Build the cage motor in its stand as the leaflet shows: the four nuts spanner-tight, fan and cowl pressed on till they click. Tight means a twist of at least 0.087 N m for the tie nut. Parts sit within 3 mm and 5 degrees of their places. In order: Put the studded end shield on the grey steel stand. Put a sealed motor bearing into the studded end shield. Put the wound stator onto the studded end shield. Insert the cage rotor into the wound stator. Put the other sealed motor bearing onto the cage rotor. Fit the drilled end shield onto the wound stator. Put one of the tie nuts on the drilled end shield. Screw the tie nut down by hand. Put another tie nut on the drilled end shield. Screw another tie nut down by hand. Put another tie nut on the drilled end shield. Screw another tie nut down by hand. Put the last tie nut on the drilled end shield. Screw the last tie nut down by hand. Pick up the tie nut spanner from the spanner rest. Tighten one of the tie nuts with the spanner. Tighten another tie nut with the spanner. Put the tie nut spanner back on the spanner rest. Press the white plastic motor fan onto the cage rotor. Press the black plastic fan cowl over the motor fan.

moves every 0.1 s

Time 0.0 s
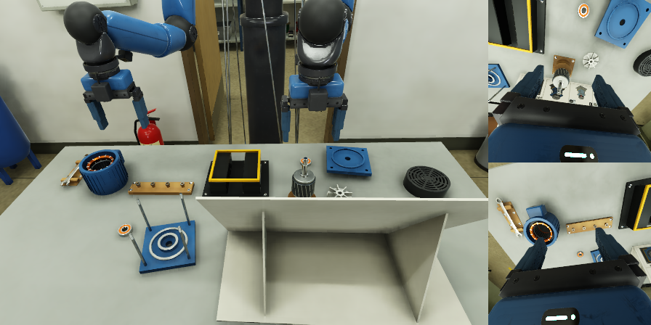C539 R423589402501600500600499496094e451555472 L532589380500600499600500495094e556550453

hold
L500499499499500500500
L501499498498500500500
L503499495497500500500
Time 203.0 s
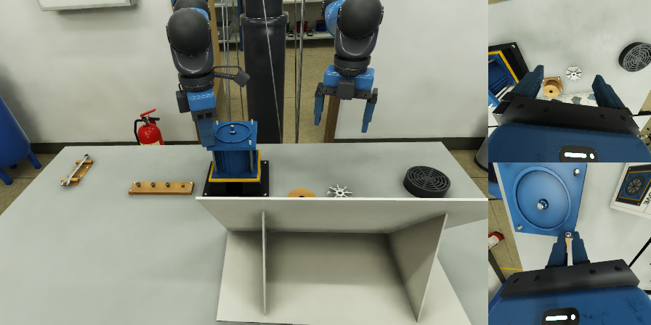C539 R476591384500600499525500403015e464541463 L552592395499600499592500462094e565545473

R500500499500475499500
R501500499500475500500
R502500499500475500500
R502500499500475500500
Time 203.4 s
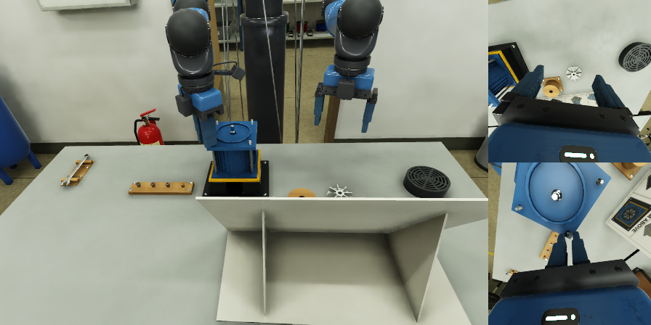C539 R476591384501600499560499420015e464541462 L552592395499600499592500462094e565545473

R502500499500476500500
R501500499500476500500
R501500499500475500500
R501500499500475500500
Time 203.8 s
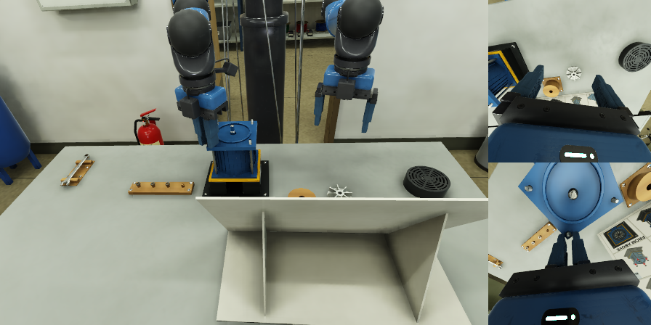C539 R477592383501600500588499453015e464541462 L552592395499600499592500462094e565545473

R502499500500475500500
R502499500500475500500
R502499500500475500500
R502500501500476500500
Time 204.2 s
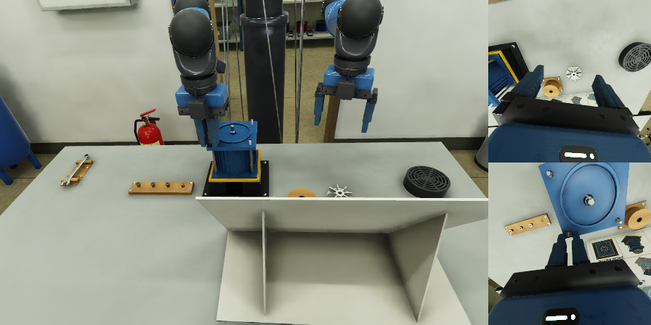C539 R477592383501600500599499490015e465541461 L552592395499600499592500462094e565545473

R502500501500476500500
R502500500500475500500
R502499500500475500500
R501499501500475500500
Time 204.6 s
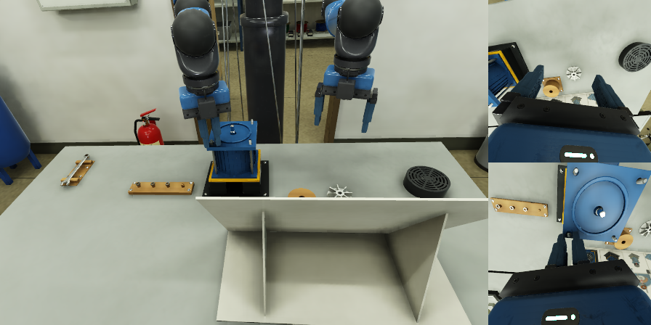C539 R478592383501600501596499528015e465541461 L552592395499600499592500462094e565545473

R501500501500476500500
R501500501500481500500
R501500500499486500500
R500501500499492500500
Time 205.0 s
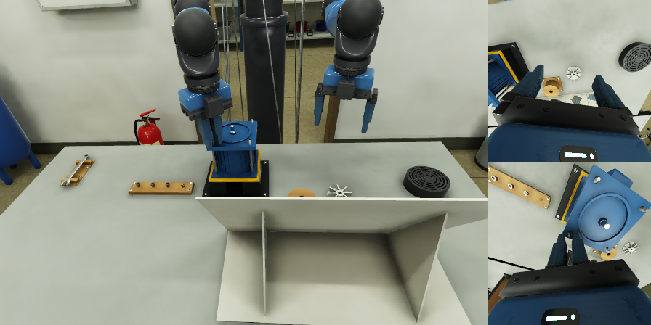C539 R479592383501600501585499553015e465541462 L552592395499600499592500462094e565545473

R500503500500496500500
R500504500
R500503500
hold
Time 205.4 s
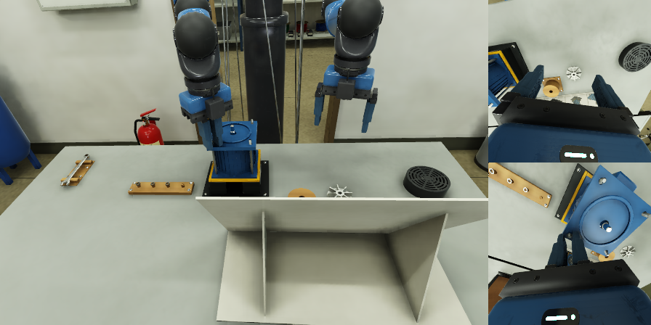C539 R479593383501600500582499558015e465541462 L552592395499600499592500462094e565545473

hold
hold
R501500500500500500497
R501500500500500500496
hold
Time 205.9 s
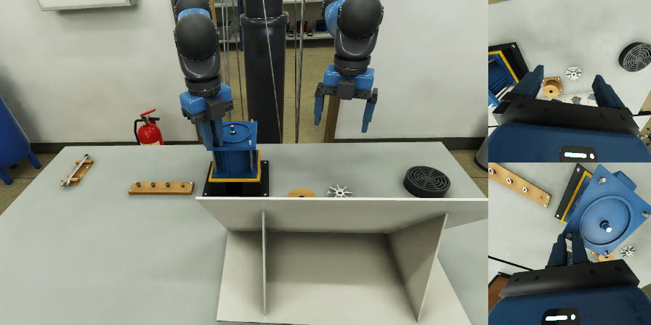C539 R479593383501600500582499558015e465541462 L552592395499600499592500462094e565545473

hold
hold
R499500500500500500497
hold
hold
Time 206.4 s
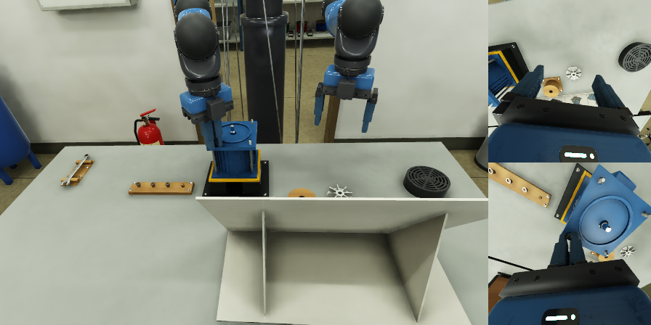C539 R479593383501600500582499558009e465541462 L552592395499600499592500462094e565545473

hold
hold
R499499499500505500500
R499499499500510500500
R498500499500516500500
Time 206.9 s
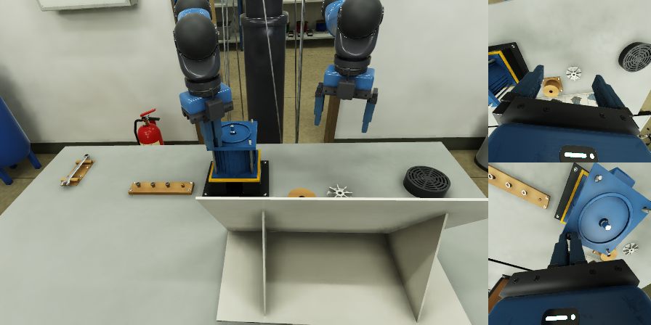C539 R479593383501600501585499553009e465541462 L552592395499600499592500462094e565545473

R498500498500521501500
R498500498500523501500
R498500499499523500500
R498500499499522500500
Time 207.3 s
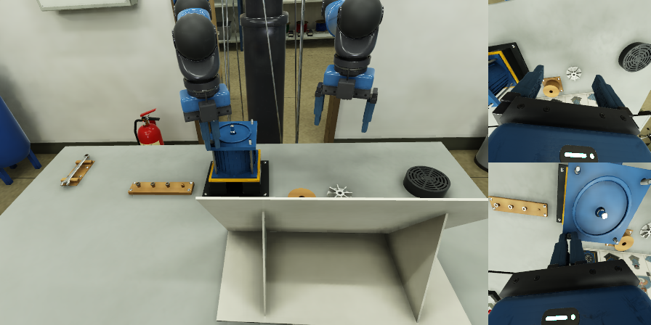C539 R478593383501600500598499520009e465541461 L552592395499600499592500462094e565545473

R498499499500522500500
R499499499500523500500
R499500499500523500500
R498499499500522500500
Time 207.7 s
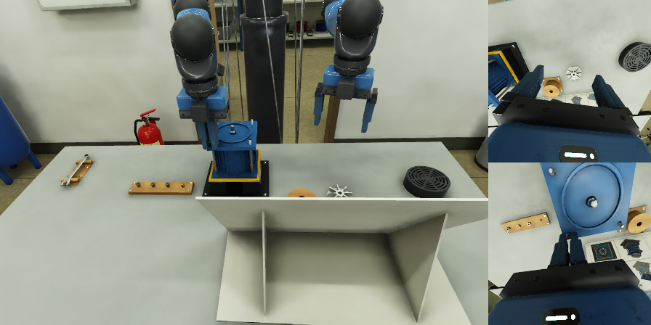C539 R477593383501600500599499490009e465541461 L552592395499600499592500462094e565545473

R498499499500522500500
R498499500499523500500
R499499500499523500500
R499499500500522500500
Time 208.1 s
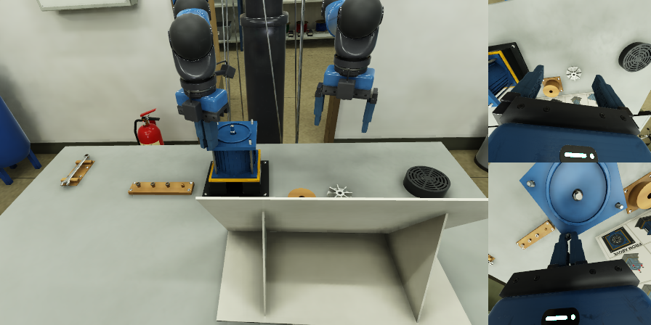C539 R477593383501600500588499452009e464541462 L552592395499600499592500462094e565545473

R499499500500522500500
R499500500500523500500
R498500500500522500500
R499500500499517500500
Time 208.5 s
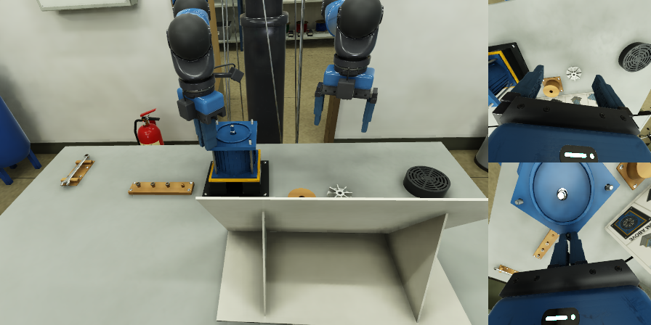C539 R476593384501600500567500426009e464541462 L552592395499600499592500462094e565545473

R499500499499512500500
R499500499500507500500
hold
hold
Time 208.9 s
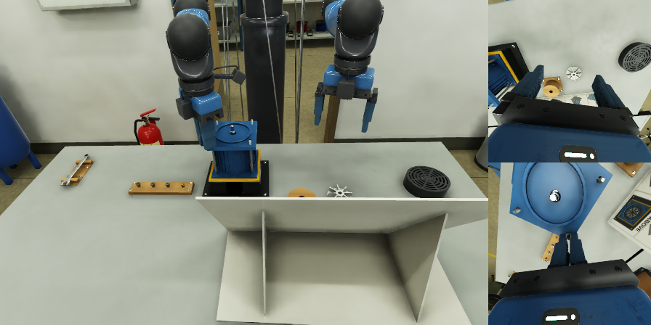C539 R476593384501600500557500418009e464541462 L552592395499600499592500462094e565545473

R500500499499504500500
R500500499499510500500
R499500500500516500500
R499500500500520500500
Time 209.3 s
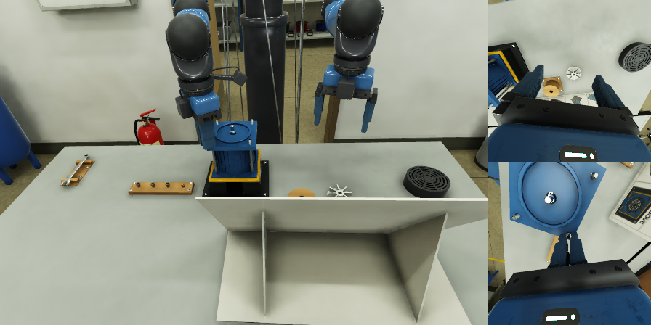C539 R476593384501600500548499412009e464541463 L552592395499600499592500462094e565545473

R499500501499522501500
R499500501499522501500
R499500500500522500500
R499500500500523500500
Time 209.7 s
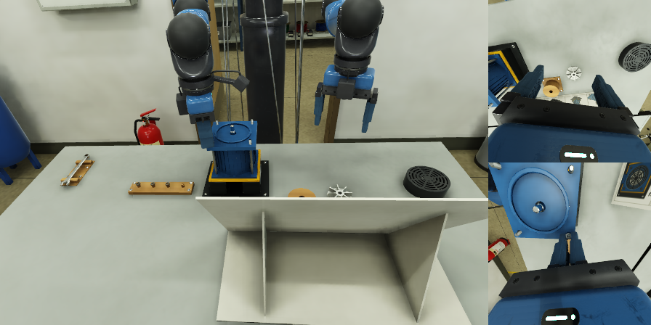C539 R475593385500600500512500401009e464541463 L552592395499600499592500462094e565545473

R499500500500523500500
R500500500499522500500
R500500501499523500500
R500500501500523500500
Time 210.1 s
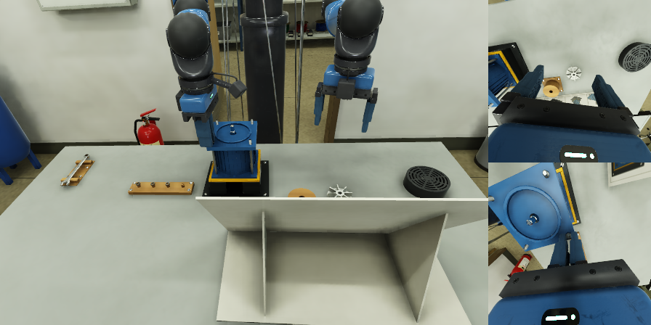C539 R475593386500600499477499403009e464542464 L552592395499600499592500462094e565545473

R500500501500522500500
R500500500500522501500
R501500500500523501500
R501500500499523500500
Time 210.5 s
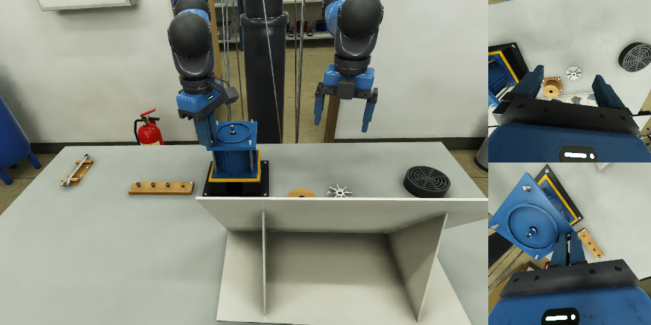C539 R476593386500600500445500416009e464542465 L552592395499600499592500462094e565545473

R501500500499522500500
R500500500500521500500
R500500500500518500500
R500500499500513500500
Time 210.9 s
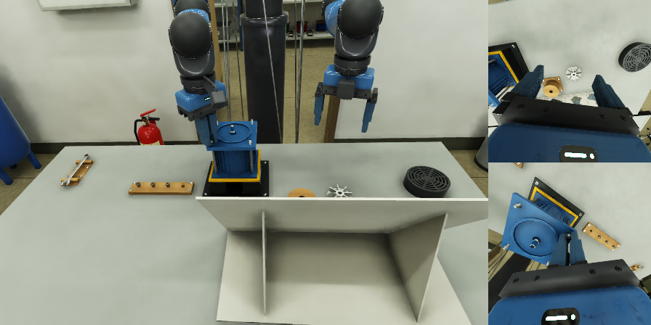C539 R476593387500600500424500435009e464542465 L552592395499600499592500462094e565545473

R500500499499507501500
hold
R499500498500500500500
hold
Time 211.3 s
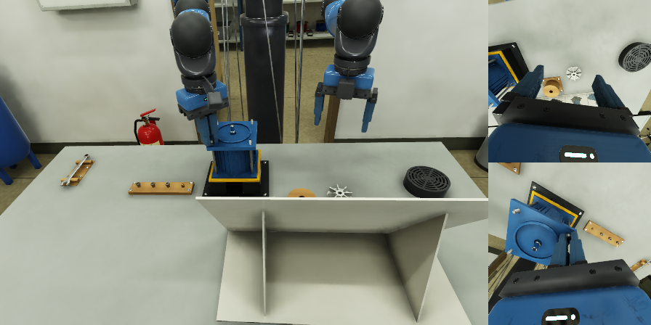C539 R476593387500600500418500443009e464542465 L552592395499600499592500462094e565545473

hold
R499500498499499500506
hold
hold
hold
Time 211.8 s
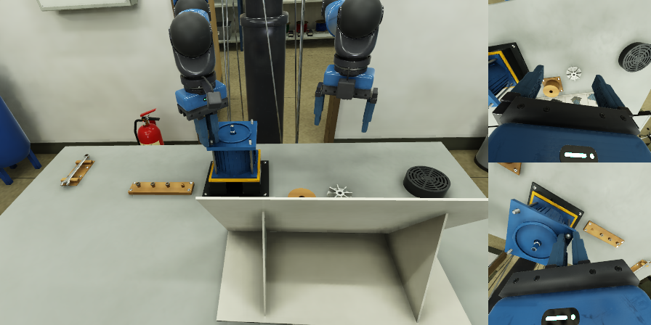C539 R476593387500600499418499442015e464542465 L552592395499600499592500462094e565545473

hold
R500501501
hold
R501498500
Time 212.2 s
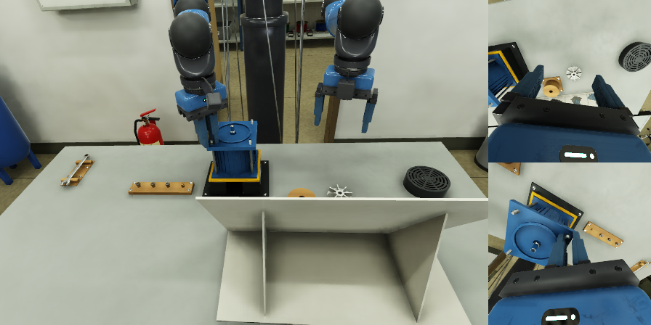C539 R476594386500600499418499442015e464542466 L552592395499600499592500462094e565545473

R501496499
R501495500500498500500
R500496501500496500500
R500498500500492500500
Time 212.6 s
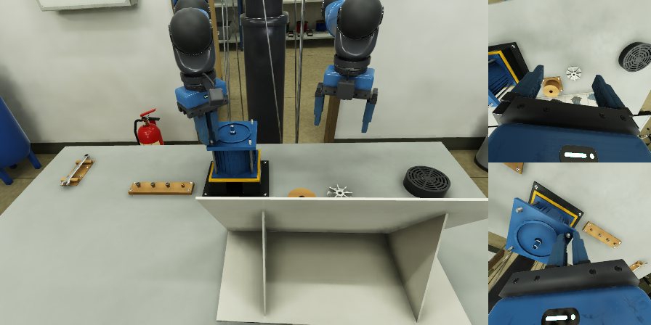C539 R476592386500600499421499438015e464542465 L552592395499600499592500462094e565545473

R500499499500488500500
R499499499500483500500
R498500499500478500500
R499500499500475500500
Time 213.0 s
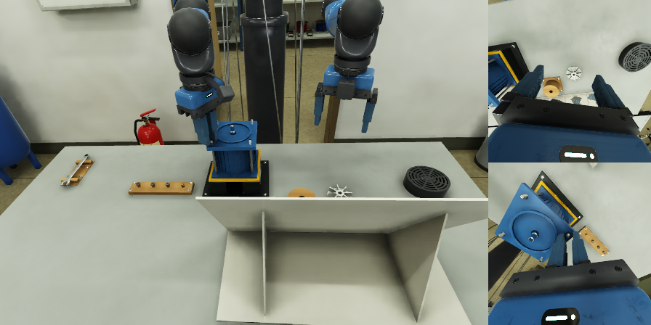C539 R476592386500600499442499418015e464542465 L552592395499600499592500462094e565545473

R500499499500475500500
R500499499500475500500
R500500498500475500500
R499500498500475500500
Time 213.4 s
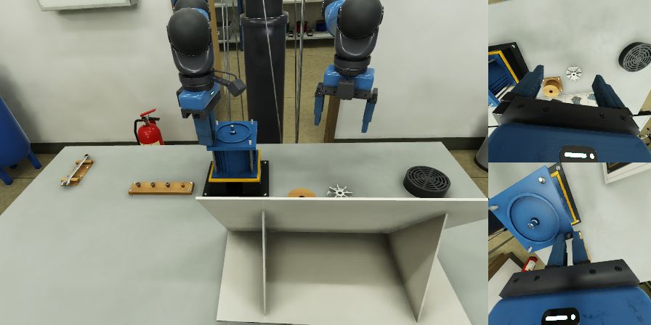C539 R476592385500600499478499403015e464542464 L552592395499600499592500462094e565545473

R499499499500475500500
R500499499500475500500
R500499498500475500500
R500500498500476500500
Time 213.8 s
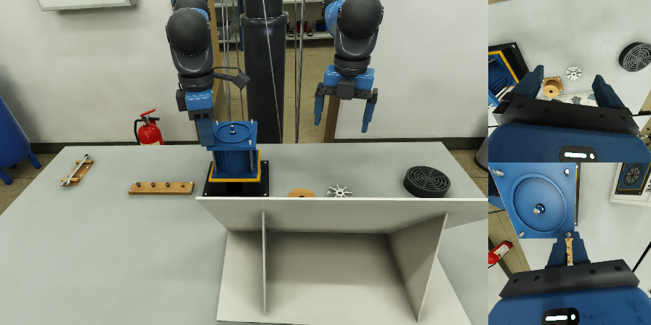C539 R476591385500600499512499401015e464541463 L552592395499600499592500462094e565545473

R500500498500476500500
R501500499500475500500
R501500499500475500500
R501500499500475500500
